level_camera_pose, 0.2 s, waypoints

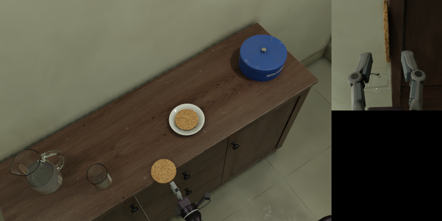R -86 1282 400, -51 0 86, 0 100 0, 35. Camera 1286, -8 86 50, 100 9 0
R478820350449500586500600500035

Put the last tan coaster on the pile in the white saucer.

R479821350449500586500600500035
